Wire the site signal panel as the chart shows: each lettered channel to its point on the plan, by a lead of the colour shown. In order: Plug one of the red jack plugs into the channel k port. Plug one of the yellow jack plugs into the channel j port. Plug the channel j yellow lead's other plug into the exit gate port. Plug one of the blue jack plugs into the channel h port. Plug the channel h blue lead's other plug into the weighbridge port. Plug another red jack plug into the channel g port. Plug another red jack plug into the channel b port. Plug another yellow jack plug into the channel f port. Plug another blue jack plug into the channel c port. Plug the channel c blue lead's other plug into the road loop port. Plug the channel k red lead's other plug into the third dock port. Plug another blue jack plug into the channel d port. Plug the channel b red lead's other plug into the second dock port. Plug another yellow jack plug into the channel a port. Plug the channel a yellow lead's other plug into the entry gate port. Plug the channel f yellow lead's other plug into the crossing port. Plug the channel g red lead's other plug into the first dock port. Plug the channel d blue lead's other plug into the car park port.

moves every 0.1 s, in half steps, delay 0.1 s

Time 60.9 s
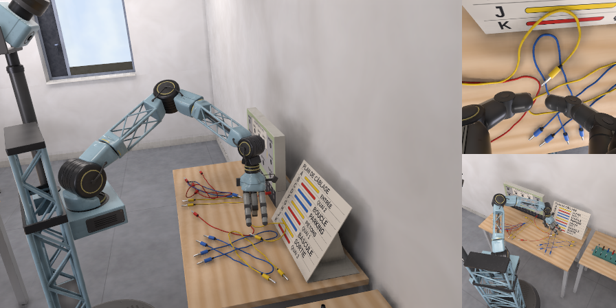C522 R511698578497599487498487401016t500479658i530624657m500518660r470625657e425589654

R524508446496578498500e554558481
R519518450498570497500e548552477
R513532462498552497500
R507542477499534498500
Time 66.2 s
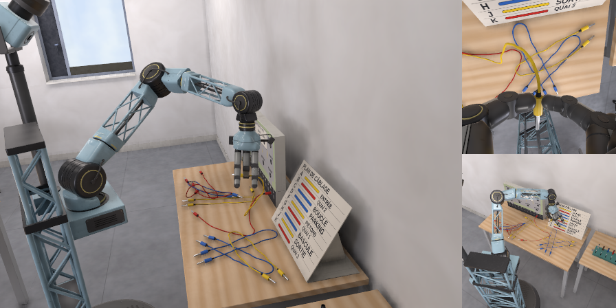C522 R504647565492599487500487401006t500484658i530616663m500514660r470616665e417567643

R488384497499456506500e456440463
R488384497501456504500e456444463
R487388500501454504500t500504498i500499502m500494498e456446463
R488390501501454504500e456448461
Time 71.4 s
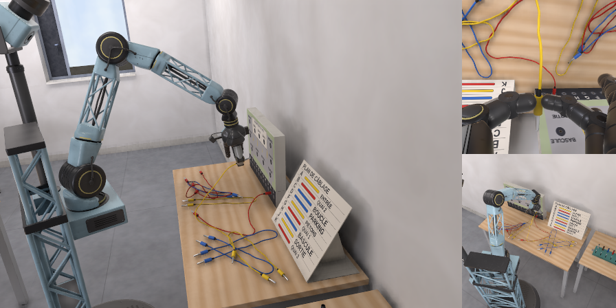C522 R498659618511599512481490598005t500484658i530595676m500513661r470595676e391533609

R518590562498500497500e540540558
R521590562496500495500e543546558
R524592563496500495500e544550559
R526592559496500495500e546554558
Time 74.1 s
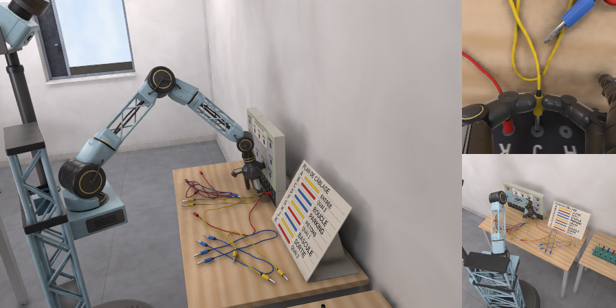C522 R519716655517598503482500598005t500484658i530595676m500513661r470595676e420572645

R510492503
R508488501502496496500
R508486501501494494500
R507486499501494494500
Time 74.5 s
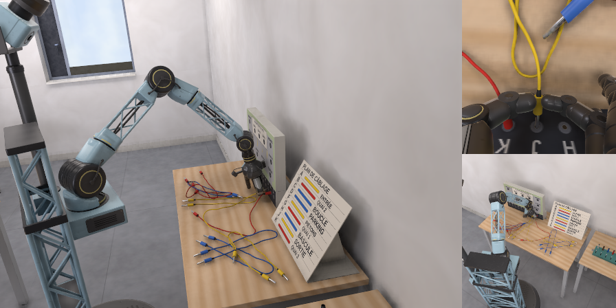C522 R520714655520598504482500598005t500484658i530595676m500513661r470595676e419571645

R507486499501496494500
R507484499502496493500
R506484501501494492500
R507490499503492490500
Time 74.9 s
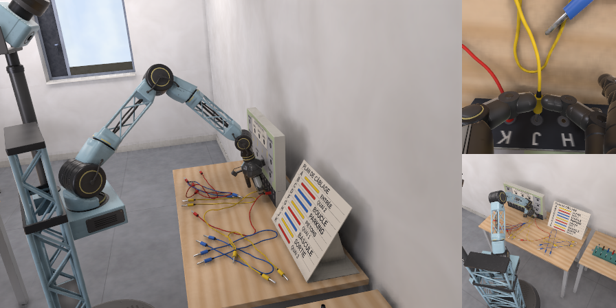C522 R520712655523597505480500598005t500484659i530595676m500513661r470595676e418569643

R508498501503492488500
R511500501505492486500
R510498503505492486500
hold
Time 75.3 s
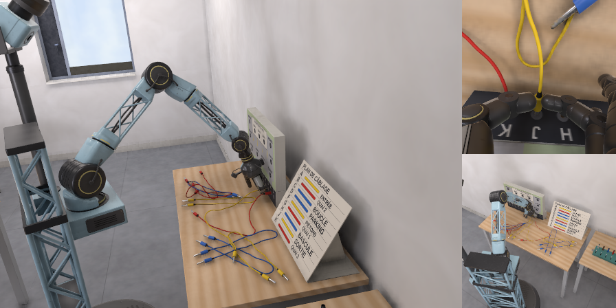C522 R522712655531595508475500597005t500484659i530595676m500513661r470595676e418566640

R504500502
hold
hold
R505498503t500513492m500480487
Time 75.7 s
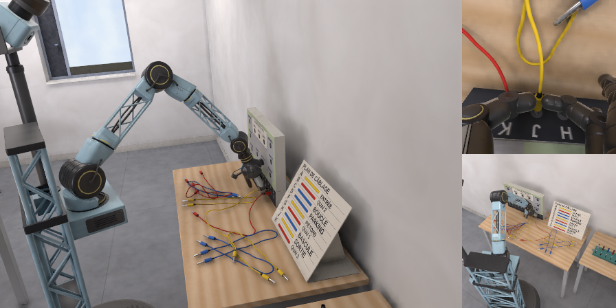C522 R523712655533594509474500596006t500484659i530595676m500513661r470595676e419565638

Rt500506497m500490495
R505500503500500500500t500499500m500499500
R501500502m500501500
R498500501e496502508
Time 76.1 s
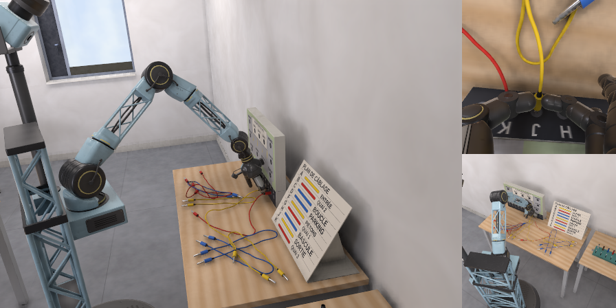C522 R523712656533594509474500597006t500483659i530595676m500513661r470595676e419565639

R494500499499498498500t500499500m500502500
R489502499495498497500t500498500m500502500
R485502497492500496500t500502499i500529481m500498499r500530480
R488506497492500496500t500505497i500526484m500492496r500527483
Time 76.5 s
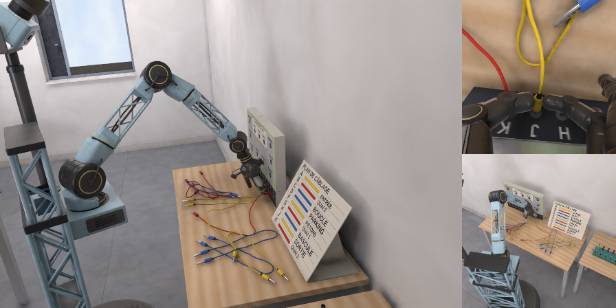C522 R521712656534594507473503596010t500482659i530596676m500515661r470596676e417565641

R490508497492500493500t500506497i500517489r500517489
R496510498492500493500i500501500m500493496r500499500
R497508500492500496500t500505497i500495504m500493496r500498502
R501504502i500494504m500493497r500496503
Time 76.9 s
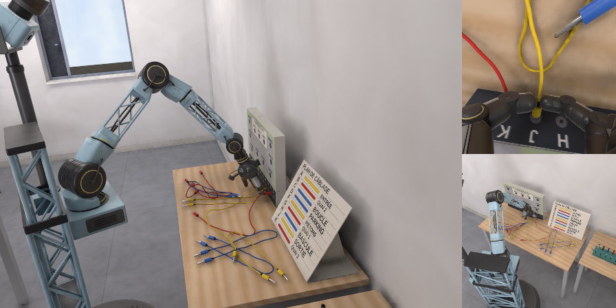C522 R520713655537593502474509596003t500485658i530618662m500511659r470617663e413566646

R506502501t500505497i500497502m500493496r500494504
R512500503t500506497i500496503m500492496r500498502
R521498504i500495503m500491496r500503498
R529498505t500506497m500490496
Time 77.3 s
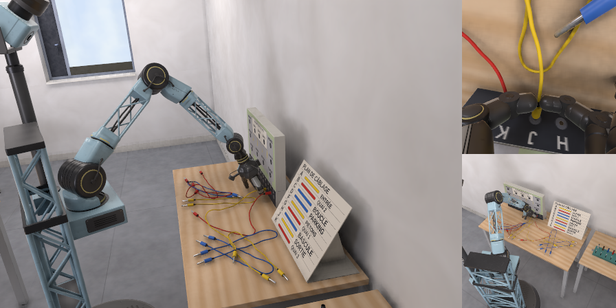C522 R521714655537593500473510596002t500486657i530613667m500511659r470610669e413568648

R532498505t500507497m500490495
R529500505t500507496i500497502m500489494r500501499
R528500503t500507496m500488494
R528500503t500505497i500503498m500492496r500502498
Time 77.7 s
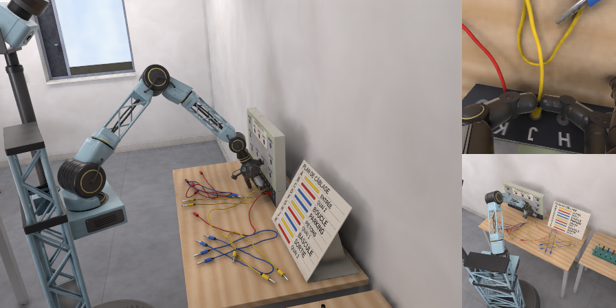C522 R523713656537593499474511596001t500486657i530607670m500511659r470614666e414570649

Rt500500499i500512492m500499499r500507494
Rt500497500i500516489m500504501r500510492
Rt500496501i500514490m500505502r500508493
Rt500495501m500505502
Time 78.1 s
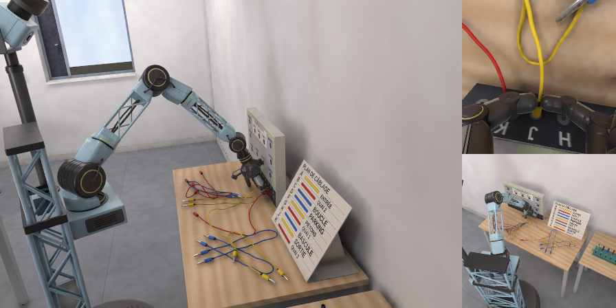C522 R524713656538593499475511596004t500486657i530620661m500513659r470622659e413571650

Rt500495502m500503501
Rt500495502m500501500
R521502501t500495502m500499500
R504508499m500499500
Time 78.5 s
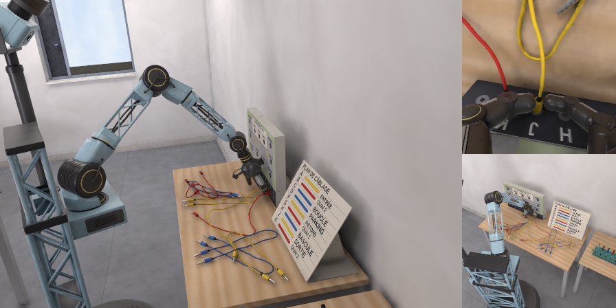C522 R525712656539592499475512596010t500483657i530624658m500516660r470625657e413571651

R488508497t500496503r500499501
R486510495t500496503
R490510497r500501500
hold
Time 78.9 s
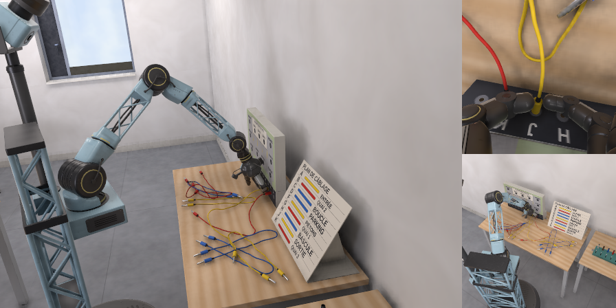C522 R524712656538592499473512596011t500481658i530624658m500516660r470624657e413570649

R499508498t500498502
Rt500496502m500502500
R498506497t500495502m500503500
R498502494
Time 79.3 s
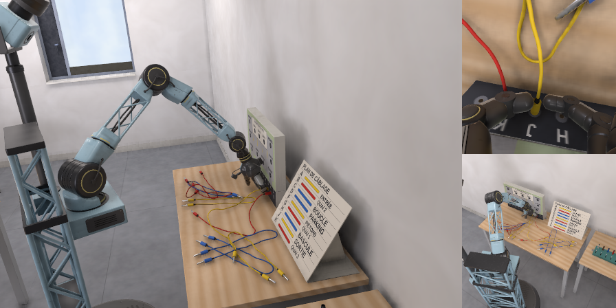C522 R524713657538593499473512596013t500480658i530624658m500516660r470625656e413570650

R492492493
R484478490503502500500t500497501
R473464478502510503500t500499500
R465458462502518506500t500502499e460468498
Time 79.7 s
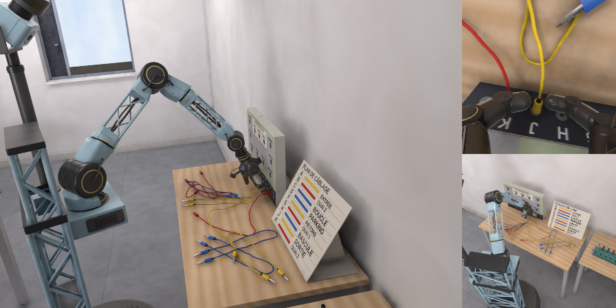C522 R521710655538593500474510596019t500476660i530624658m500518660r470625657e412567648

R464460442503528510500t500503499e463474501
R465462426504538512500
R468462413505546513500t500502499
R469462405507548515500t500501499
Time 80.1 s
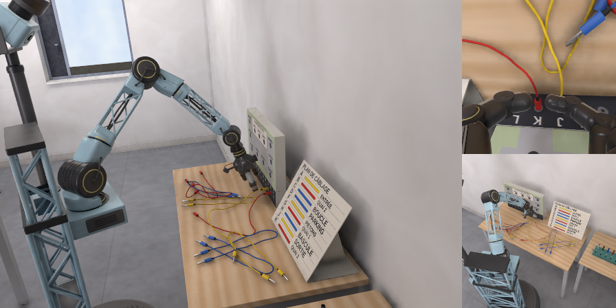C522 R513702643531595495495506600016t500479659i530624658m500519660r470625657e405561647

R471472398507550515500
R473480394507552515500e507492487
R473488394510552515500e515496483
R474488393511552514500
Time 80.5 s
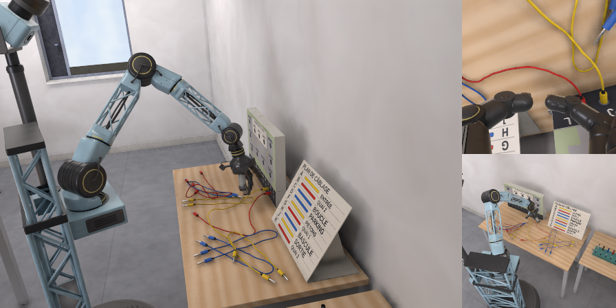C522 R507696622520598492530502595016t500480658i530624658m500519660r470625657e403557643

R475492387511554511500
R477494386513554510500
R474498393515554509500e532492457
R473500394516554508500e532492457
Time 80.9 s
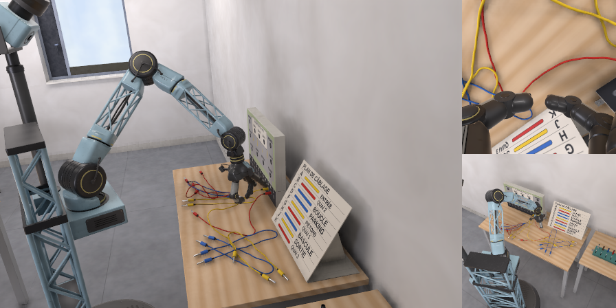C522 R501695600510599496563496577016t500480658i530624658m500519660r470625657e408555636

R473502394515552506500e534494453
R475504390515552503500e536492446
R476506389515552503500e538494442
R478508390516552500500e540496438
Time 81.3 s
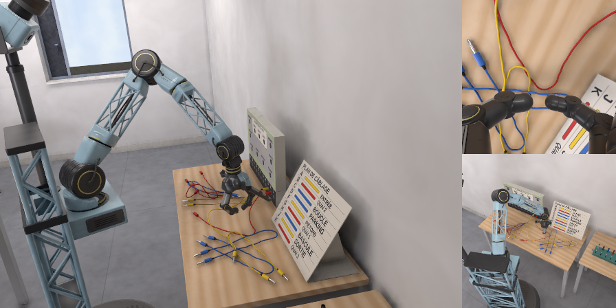C522 R496695578508600504587491548016t500480658i530624658m500519660r470625657e415553626

R480508391516552498500e538498435
R482506390516552498500e537498433
R481512398515546496500e535502434
R481522414512540496500
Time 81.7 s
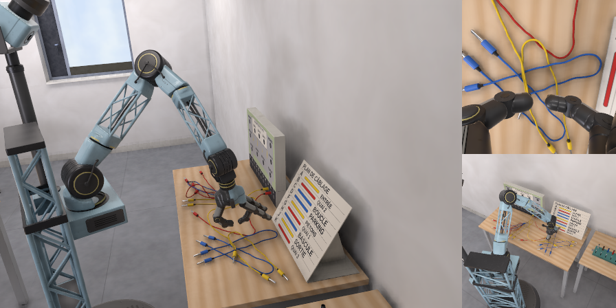C522 R491697556512599512598487511016t500480658i530624658m500519660r470625657e422552612

R483536437508528497500
R489542460503518498500
R495538481502510499500
R498528494
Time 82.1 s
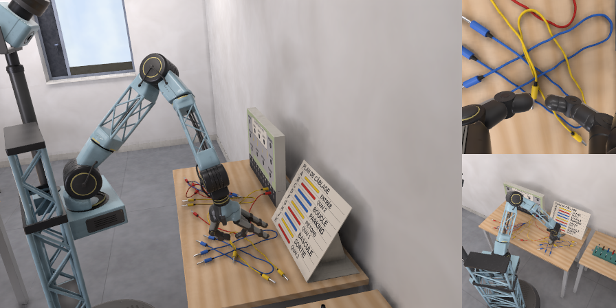C522 R488704545516598515599485493016t500480658i530624658m500519660r470625657e429555602

R499514498
hold
hold
hold
R501516502500502500500
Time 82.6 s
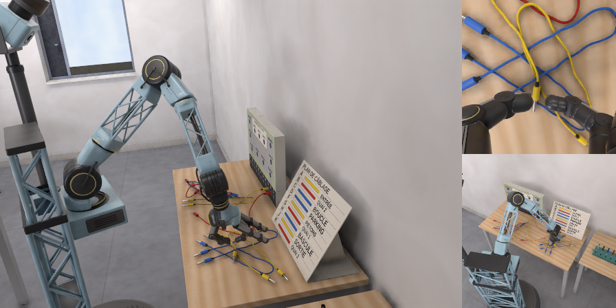C522 R488707544517597515598484492016t500480658i530624658m500519660r470625657e432556601

R503532500500504500500e521522504
R502548499500508500500e531530504
R502550499499508498500e530530499
R500544500499506498500
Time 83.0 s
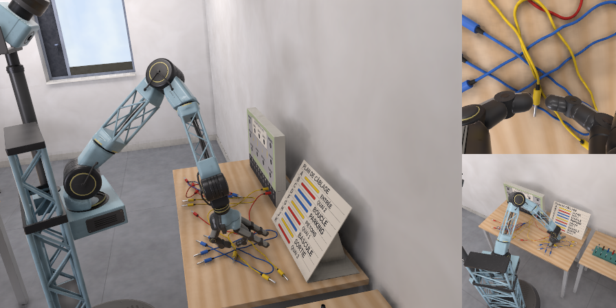C522 R489713544517597514598485489016t500480658i530624658m500519660r470625657e436560601

R501532502
R498516501
R498504501500500500500
hold
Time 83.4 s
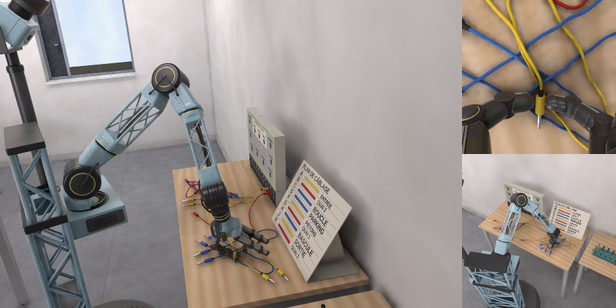C522 R489719544518598513598484486015t500480657i530624658m500519660r470625657e439564600

Rt500500501m500498500
Rt500504501m500495500
Rm500495500
Rt500504501m500495500
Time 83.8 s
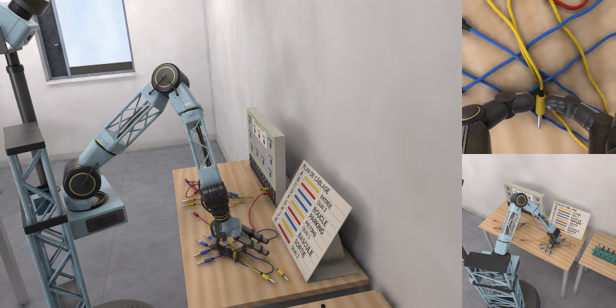C522 R489719544517598513598484486013t500481657i530624658m500517660r470625657e439564601

Rt500504500m500495500
Rt500504500m500495500
Rt500502498m500495497r500499501
Rt500504497i500498501m500492495r500496504
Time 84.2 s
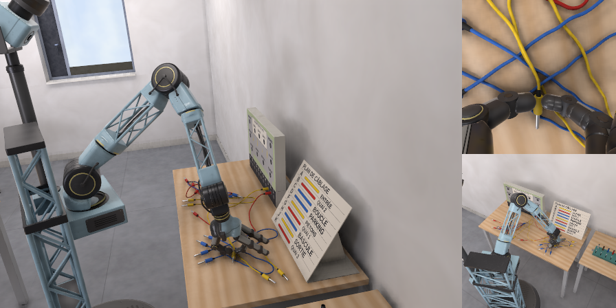C522 R488719544517598513598484486006t500484659i530624658m500513661r470625657e439564601

Rt500505497i500497503m500491495r500494505
R502496499i500496503m500491495
R503486500t500506497i500498501m500490495r500495504
R503472500t500507497i500498501r500494505
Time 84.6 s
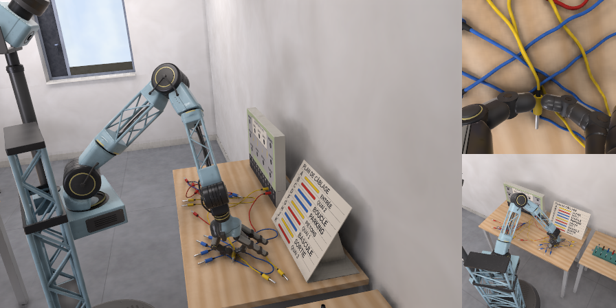C522 R489719544517598513598484486006t500483658i530619662m500513661r470620661e439564601

R502460499t500507496i500494504m500489494r500493505
R502454499t500508496i500492505m500488494r500495503
R504456502i500493505m500487493e476480511
R502472503t500509495i500494504r500496503
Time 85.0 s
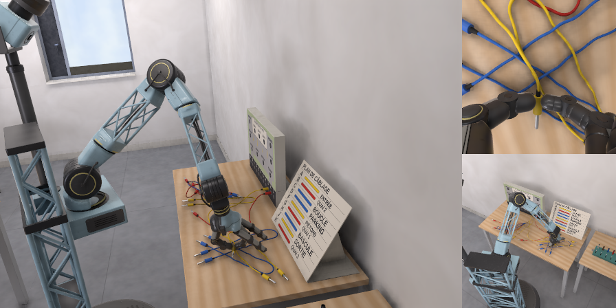C522 R489712544518597513598484486006t500483659i530613666m500513661r470612667e435559601

Ri500496503m500486492r500495503
Ri500496503m500485491r500494504
hold
Rt500511493i500496502m500484490r500496502
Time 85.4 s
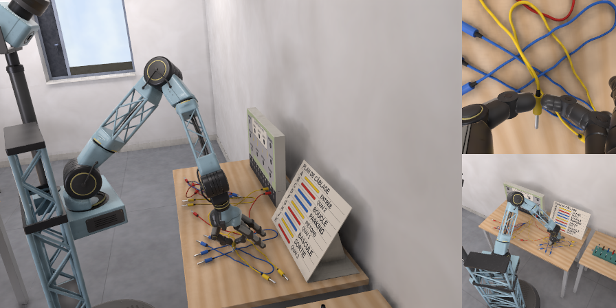C522 R489708544518598513598484486006t500483659i530607670m500512661r470607670e433558602

hold
R502496506500496500500i500497502m500482489r500496502
R504490518498490501500t500512493i500497501
R507480538496480501500i500497502m500481488r500497502
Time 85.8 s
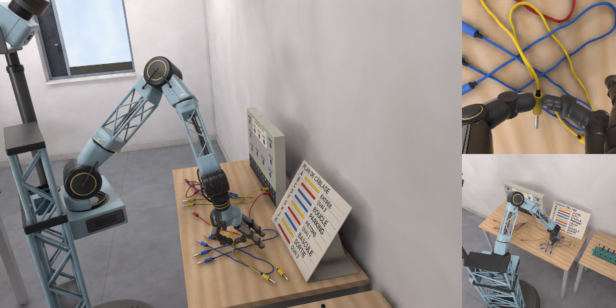C522 R490708545517598514598484488006t500483659i530603672m500512661r470603672e433558603

R513472559493468501500t500513492i500496502m500480488r500497502
R519466579490458500500m500480487r500496502
R520464594487450500500t500514491i500497501m500479486e453484557
R520466606487446500500i500497501r500497501e450486560
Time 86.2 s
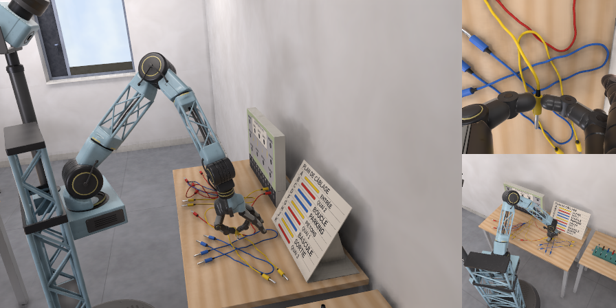C522 R493702558514598512598484513006t500483659i530599674m500512661r470599674e427554609

R520466614486444498500i500497501r500497501e449486555
R525468615488442497500e450486550
R526472617489442496500e456490545
R529480617489442493500i500498501r500499501e462494540
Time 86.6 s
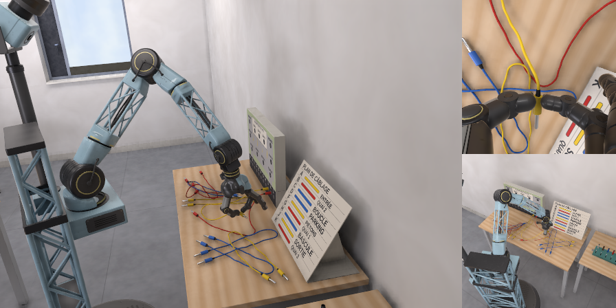C522 R497695581511599508584486552006t500483659i530596675m500512661r470596675e416551620

R529482615491442492500e468496533
R529486612491440492500
R531488611493440491500
R530492609494442489500
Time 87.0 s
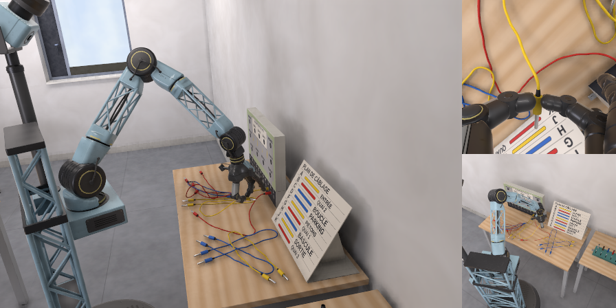C522 R504692604514599506555488583006t500483659i530595676m500512661r470595676e410550628

R523492607496442488500e485498514
R520494606496442488500
R517494609497440487500
R523494601499446488500
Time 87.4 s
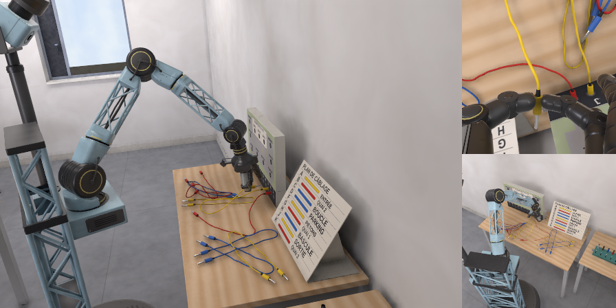C522 R509691626518598508515489598006t500483659i530595676m500512661r470595676e407551631

R530496583500454490500
R535502564501466492500
R534506540502478493500e521516501
R526506520502488496500
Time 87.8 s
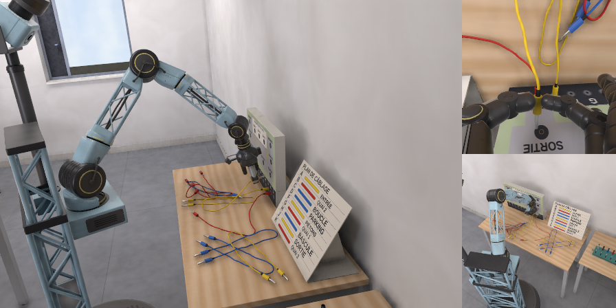C522 R515690643521597513484490598006t500483659i530595676m500512661r470595676e409552631

R520506510
R514502505
hold
R500500497
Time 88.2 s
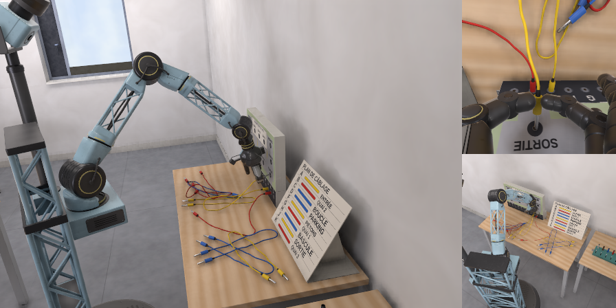C522 R519691645522597515481490598006t500483659i530595676m500512661r470595676e412555632

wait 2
R500500500
hold
R503502500
R506504501
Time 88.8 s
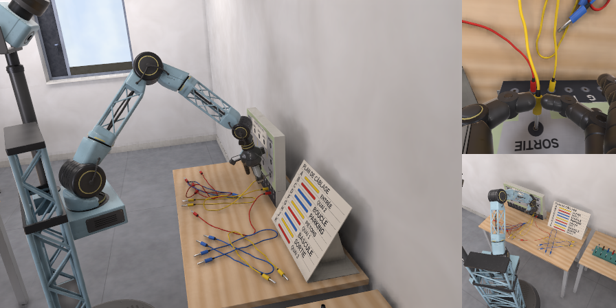C522 R519691644522596515481490598006t500483659i530595676m500512661r470595676e412555632

R508504501
R508502501
R508498501
R507494502
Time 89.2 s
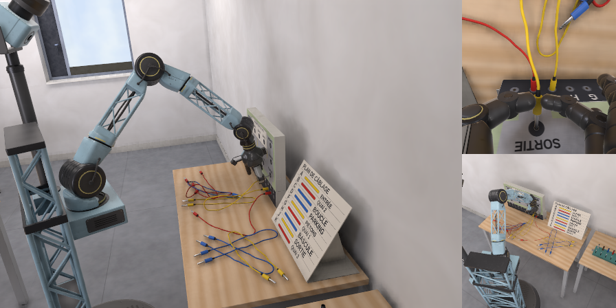C522 R521692645522596515481490598006t500483659i530595676m500512661r470595676e413556632

R503490500500500497500
R502488499500498497500
R500486497500498497500
R502488499500498497500
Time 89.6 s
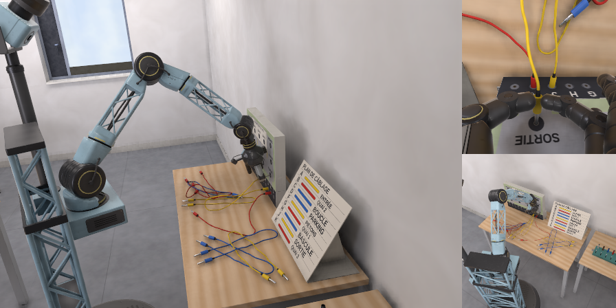C522 R522690644523596515480490597005t500483659i530595676m500512661r470595676e413555631

R500488500
R502488499502498496500
R506492501502496496500
R507496502502494493500
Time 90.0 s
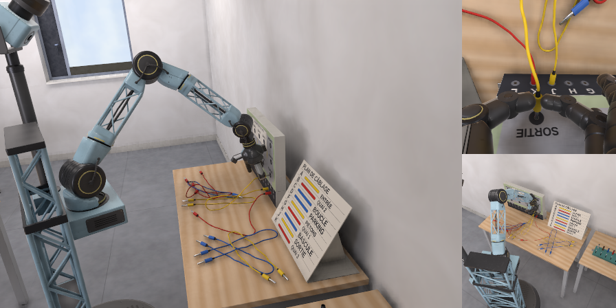C522 R522688644525596516479489597005t500483659i530595676m500512661r470595676e412554630

R508500504502492493500
R511500504502492493500
hold
hold
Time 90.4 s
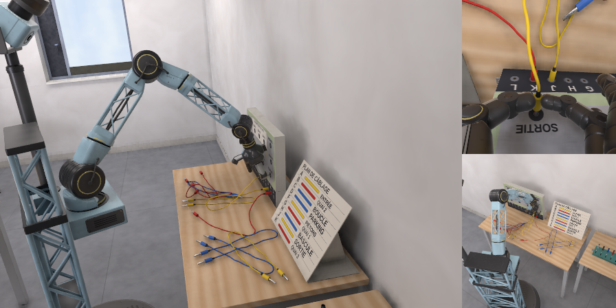C522 R523688644528594518474489596006t500483659i530595676m500512661r470595676e413552627

hold
hold
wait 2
R501500502t500511493m500485491
R502500499500500500500t500503498m500495498
